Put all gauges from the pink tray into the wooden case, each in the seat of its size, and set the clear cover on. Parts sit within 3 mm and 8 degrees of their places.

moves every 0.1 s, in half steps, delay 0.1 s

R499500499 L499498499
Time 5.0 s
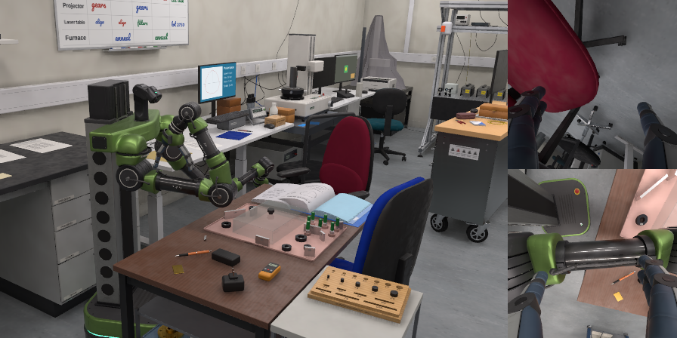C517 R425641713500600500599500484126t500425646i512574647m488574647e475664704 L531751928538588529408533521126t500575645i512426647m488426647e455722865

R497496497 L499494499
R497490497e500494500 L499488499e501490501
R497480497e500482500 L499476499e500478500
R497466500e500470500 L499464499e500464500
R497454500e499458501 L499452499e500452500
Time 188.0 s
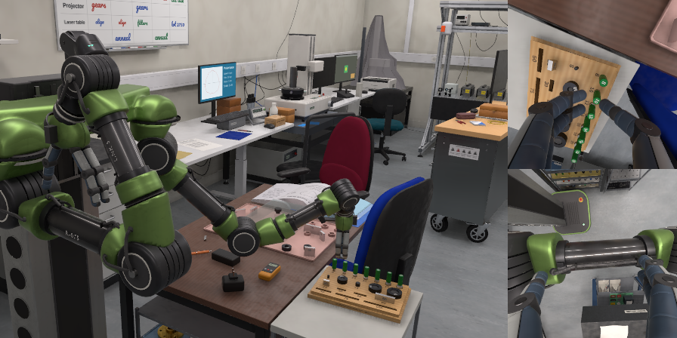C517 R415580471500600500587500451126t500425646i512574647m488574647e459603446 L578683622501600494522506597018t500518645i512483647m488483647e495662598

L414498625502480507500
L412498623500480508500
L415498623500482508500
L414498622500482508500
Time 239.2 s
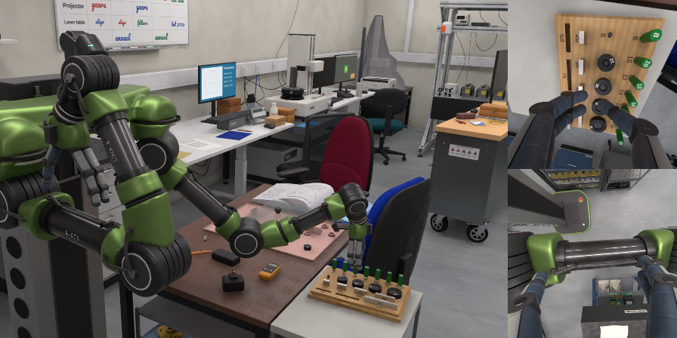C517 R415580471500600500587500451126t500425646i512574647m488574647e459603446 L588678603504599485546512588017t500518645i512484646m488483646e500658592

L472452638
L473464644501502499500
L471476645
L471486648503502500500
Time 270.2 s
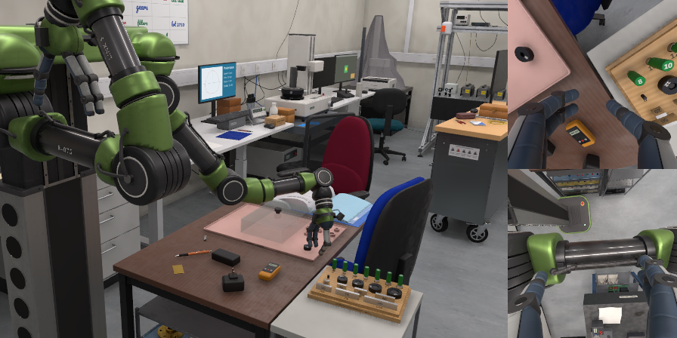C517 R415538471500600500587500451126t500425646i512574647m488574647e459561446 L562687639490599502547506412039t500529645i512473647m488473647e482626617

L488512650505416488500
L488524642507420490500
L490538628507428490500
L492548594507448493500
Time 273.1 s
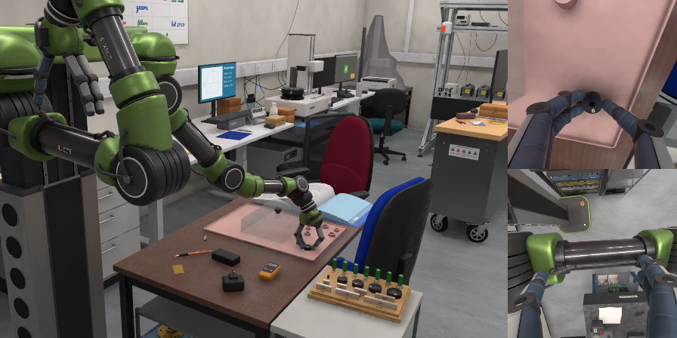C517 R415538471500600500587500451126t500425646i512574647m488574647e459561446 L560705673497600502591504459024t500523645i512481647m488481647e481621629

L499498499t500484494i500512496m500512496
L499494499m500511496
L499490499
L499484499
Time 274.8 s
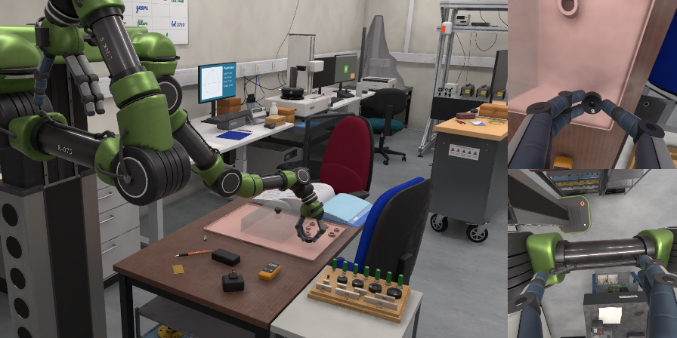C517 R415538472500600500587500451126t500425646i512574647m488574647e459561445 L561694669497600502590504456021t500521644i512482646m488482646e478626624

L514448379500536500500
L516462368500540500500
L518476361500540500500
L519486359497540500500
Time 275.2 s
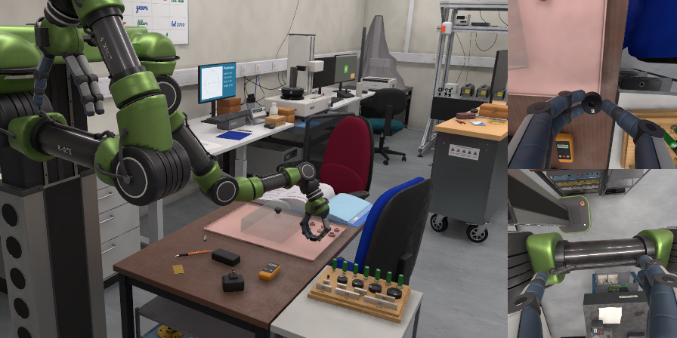C517 R415538471500600500587500451126t500425646i512574647m488574647e459561446 L564686651497600503580504440021t500521644i512482646m488482646e476630615

L518494358497542500500
L518502358499542501500
L516510359500542500500
L516524368500538500500
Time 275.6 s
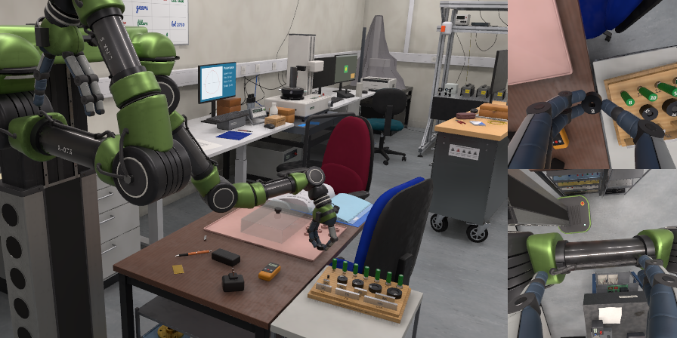C517 R415538471500600500587500451126t500425646i512574647m488574647e459561446 L567686629498600503564504423021t500521644i512482646m488482646e477632607

L514534385499534499500
L510542413499524499500
L505544445499516499500
L502532472
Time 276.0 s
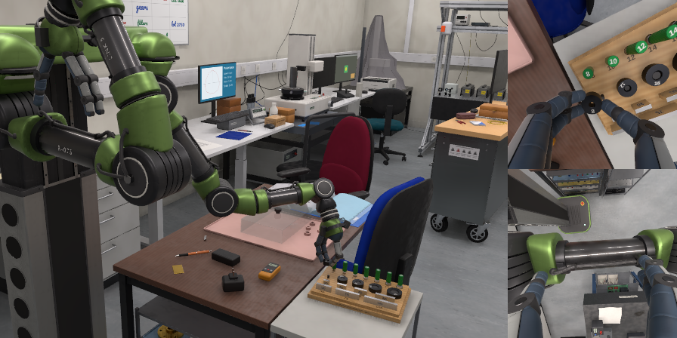C517 R415538471500600500587500451126t500425646i512574647m488574647e459561446 L570691612498600504550504414021t500521644i512482646m488482646e478632603

L499518486
hold
hold
hold
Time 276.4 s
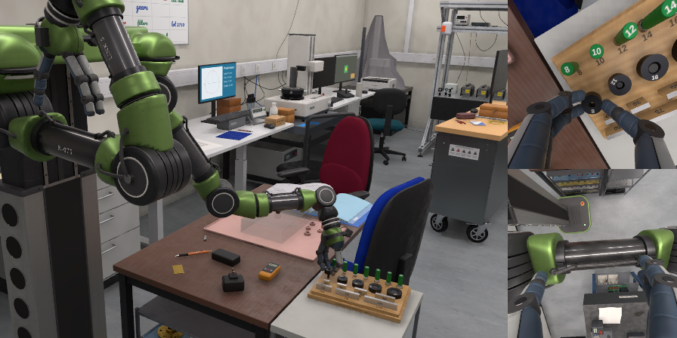C517 R415538471500600500587500451126t500425646i512574647m488574647e459561446 L570695609499600503548504412021t500521644i512482646m488482646e478632602

hold
L497502500i500512495
L497506500
L497512500
L497512500
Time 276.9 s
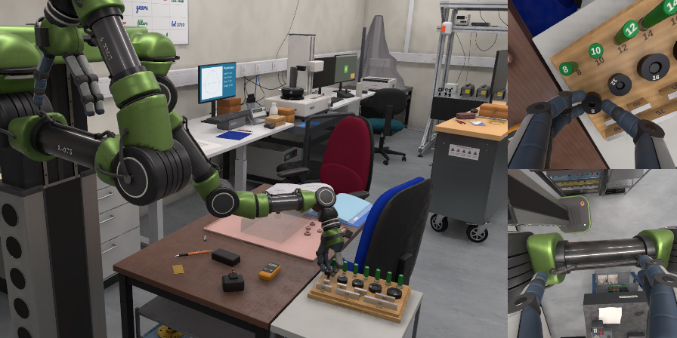C517 R415538471500600500587500451126t500425646i512574647m488574647e459561446 L570696609499600503548504412021t500521644i512482646m488482646e478632602

L497512500
L497512500
L497512500
L497510500
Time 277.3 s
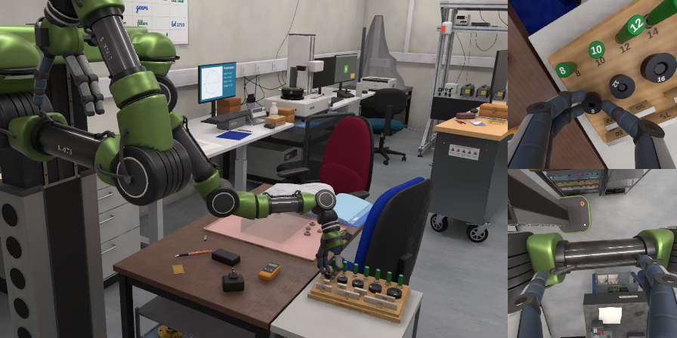C517 R415538471500600500587500451126t500425646i512574647m488574647e459561446 L570699609499600503548504412021t500521644i512482646m488482646e479631602

hold
L499502499
hold
hold
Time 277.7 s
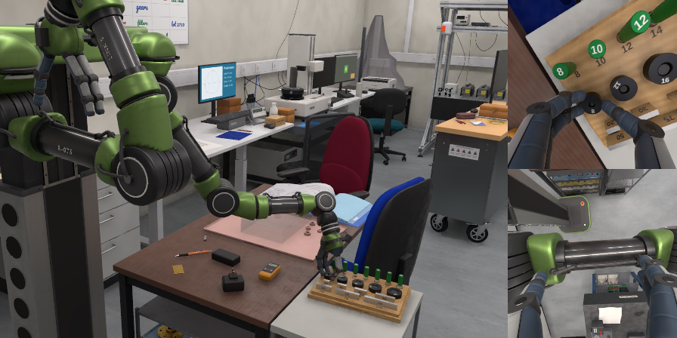C517 R415538471500600500587500451126t500425646i512574647m488574647e459561446 L570700609499600503548504412021t500521644i512482646m488482646e479631602

hold
L497498500t500493498i500506498m500506498
Lt500501500i500501500m500501500
Lt500502500i500499500m500499500
Lt500502500i500497500m500497500
Lt500502500i500497500m500497500
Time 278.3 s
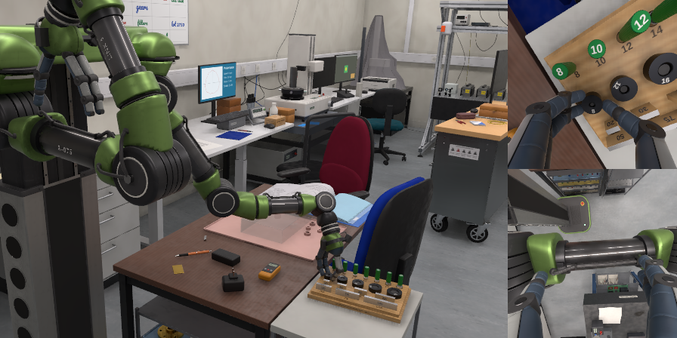C517 R415538471500600500587500451126t500425646i512574647m488574647e459561446 L570700609499600503548504412029t500524645i512479646m488479646e479631602

hold
Li500498500m500498500
Li500497500m500497500
Li500497500m500497500
Lt500501501
Lm500498500
Li500499500
L497486500
L497464503t500501500
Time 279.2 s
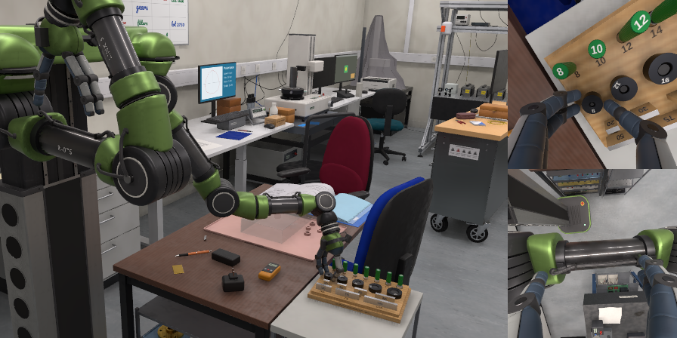C517 R415538471500600500587500451126t500425646i512574647m488574647e459561446 L570699609499600503548503412033t500525645i512475646m488475646e479631602

L492438517500494500500
L486418542500484500500
L476412570500470500500
L467418595500460500500
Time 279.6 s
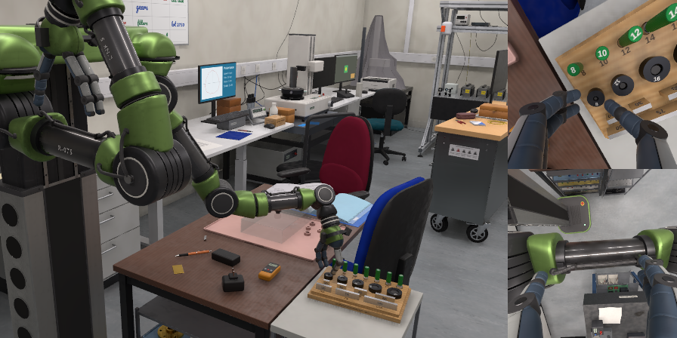C517 R415538471500600500587500451126t500425646i512574647m488574647e459561446 L569690613499600503552503415034t500526645i512475646m488475646e476632603

L462434612501454501500t500503500i500497500m500497500
L459450620501450501500
L461464625501450501500
L461476625500448500500
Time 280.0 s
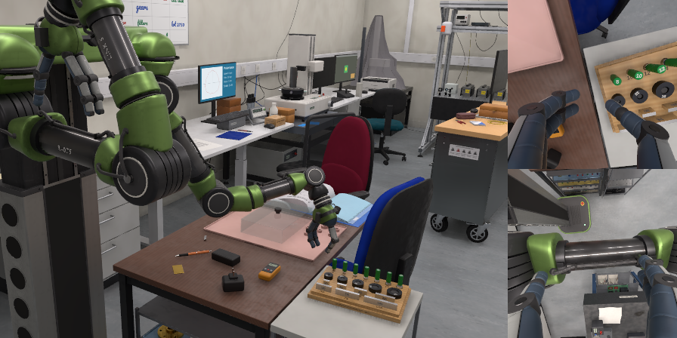C517 R415538471500600500587500451126t500425646i512574647m488574647e459561446 L563680632498600503574504433039t500529645i512473646m488472646e472634608

L459486623500448500500
L458492625500448500500
L458496625501450501500
L458496625501450501500
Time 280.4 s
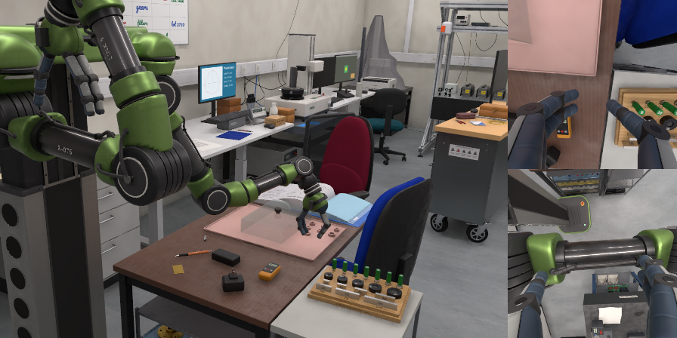C517 R415538471500600500587500451126t500425646i512574647m488574647e459561446 L557678652497600502590504456040t500529645i512472646m488472646e470634614

L458498625501448501500
L459496623500448500500
L461498625501448499500
L458498625501448499500
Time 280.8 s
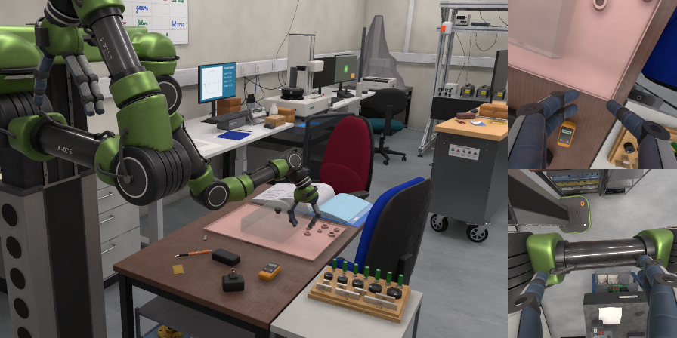C517 R415538471500600500587500451126t500425646i512574647m488574647e459561446 L550678672496600500598504483040t500529645i512472646m488472646e469632620

L458498625501448501500
L458496625501450501500
L458498625501450501500
L458498625501450499500
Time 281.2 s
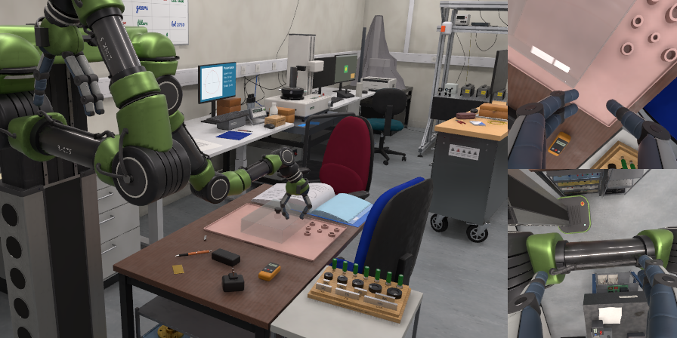C517 R415538471500600500587500451126t500425646i512574647m488574647e459561445 L544678691495600499599505510040t500529645i512472646m488472646e469628628

L458498625501448499500
L459498623500448500500
L461498622501450501500
L460500616501452501500
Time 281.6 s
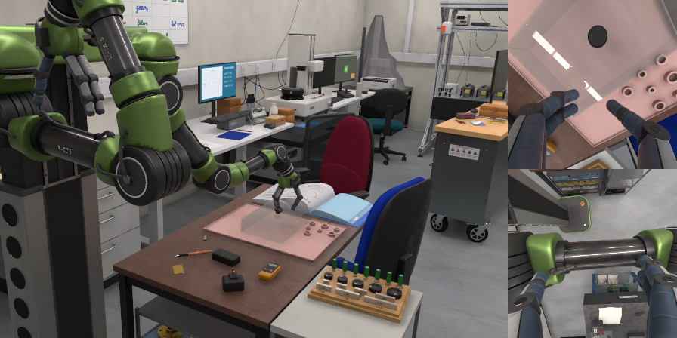C517 R415538471500600500587500451126t500425646i512574647m488574647e459561445 L539679709496600498594505534040t500529645i512472646m488472646e470622638

L465508599503460500500
L474516575501468499500
L480518547501480499500
L490512523
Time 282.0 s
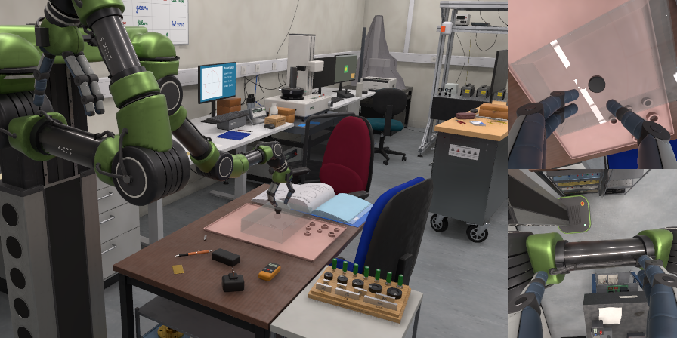C517 R415538472500600500587500451126t500425646i512574647m488574647e458561445 L534680724496600497584505554040t500529645i512472646m488472646e471615646

L493506510
hold
hold
hold
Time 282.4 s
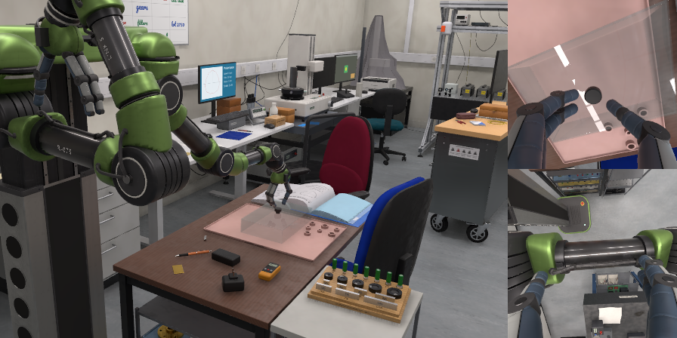C517 R415538471500600500587500451126t500425646i512574647m488574647e458561445 L533682726497600497583504556040t500529645i512472646m488472646e471615647

hold
L499516499
L499532499501500501500
L499540499
L499538499
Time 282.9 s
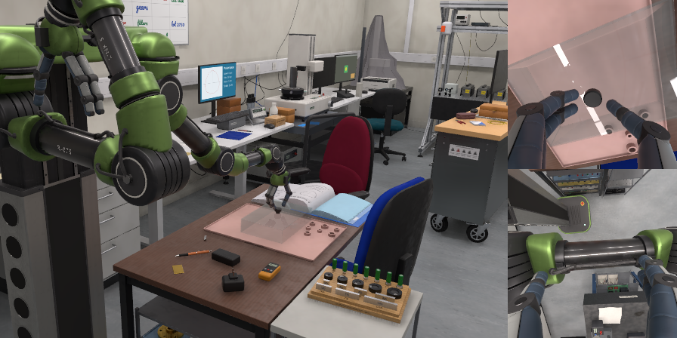C517 R415538471500600500587500451126t500425646i512574647m488574647e458561445 L533686726496600497583505556040t500529645i512472646m488472646e472614648

L497524500
L497512500
hold
Lt500496500i500504500m500504500
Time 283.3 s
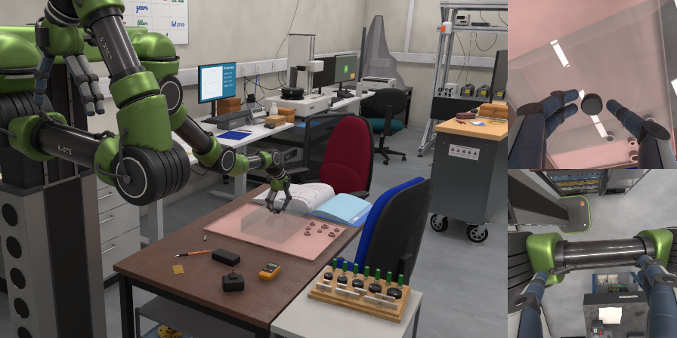C517 R415538471500600500587500451126t500425646i512574647m488574647e458561445 L533689726496600498583505556040t500529645i512472646m488472646e472613649

Lt500495500i500505500m500505500
hold
Lt500495500i500505500m500505500
Lt500495500i500505500m500505500
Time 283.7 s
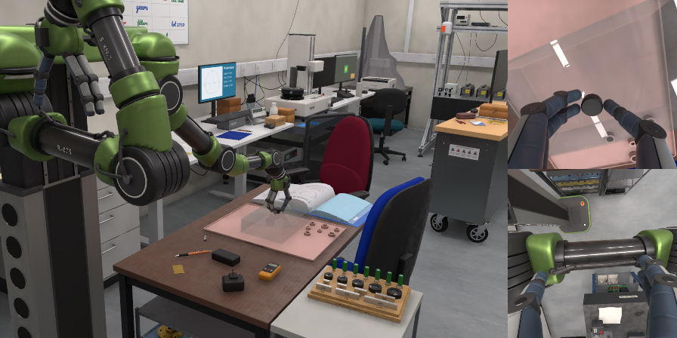C517 R415538471500600500587500451126t500425646i512574647m488574647e458561445 L533689726496600498583505556029t500523645i512477646m488477646e472613649

Lt500495500i500505500m500505500
Lt500501500i500505500m500505500
Li500502500m500500501
L497498497t500489497i500506498m500507498
Lt500478492i500513495m500514495
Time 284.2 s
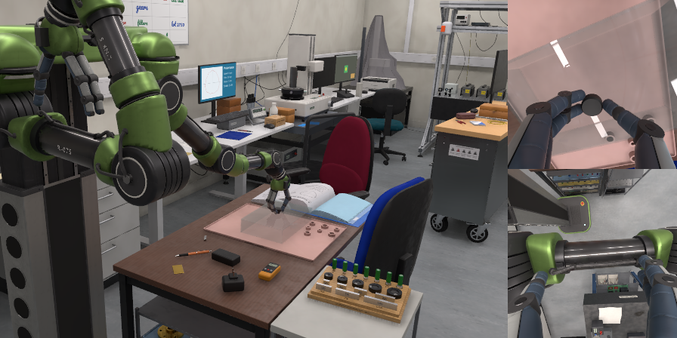C517 R415538471500600500587500451126t500425646i512574647m488574647e458561445 L533689726496600498583505556023t500522645i512482647m488481647e472613648

Lt500472487i500519492m500519492
L499494499m500519492
L497490500i500521492m500520492
L497482500
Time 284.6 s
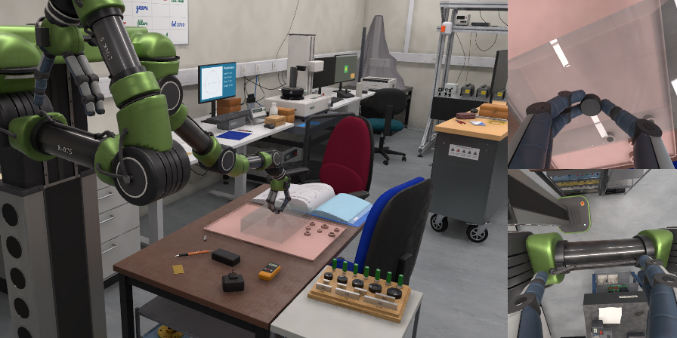C517 R415538472500600500587500451126t500425646i512574647m488574647e458561445 L533689726496600497583505556020t500519645i512482646m488482646e472613648

L497474500
L497468500
L499466499
L497472497
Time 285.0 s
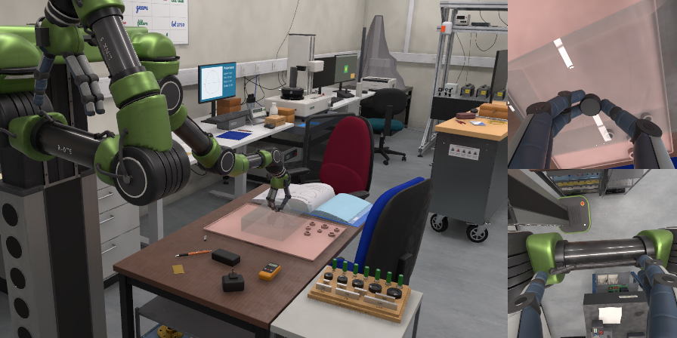C517 R415538472500600500587500451126t500425646i512574647m488574647e458561445 L533686726496600498583505556020t500518644i512482647m488482647e472614648

hold
hold
L497492500
hold
hold
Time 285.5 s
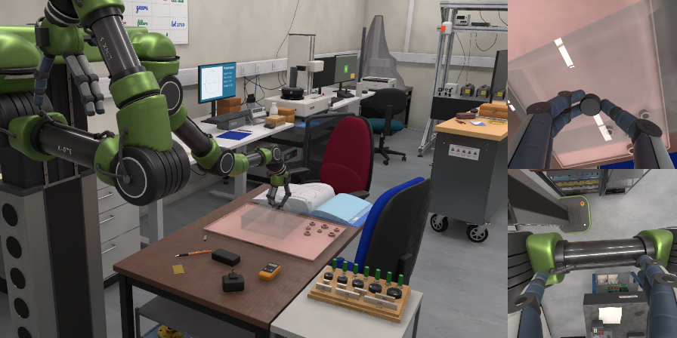C517 R415538472500600500587500451126t500425646i512574647m488574647e458561445 L533684726496600498583505556020t500518644i512482647m488482647e472614647

hold
Lt500476489i500522491m500521491
L497482497
L497458494
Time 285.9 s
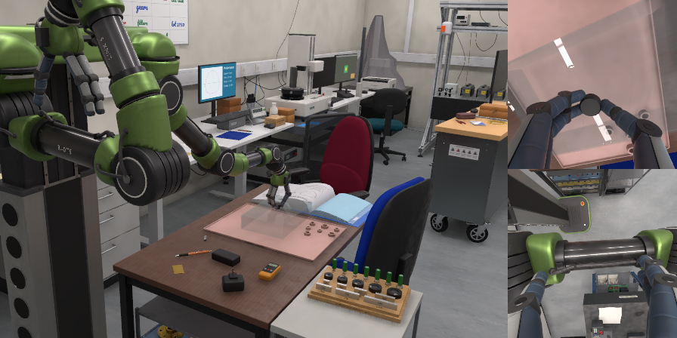C517 R415538472500600500587500451126t500425646i512574647m488574647e458561445 L533684726496600498583505556020t500519644i512482647m488482647e472614647

L497426483500504500500
L499398466500508500500
L499382445500514500500
L500380421500520500500
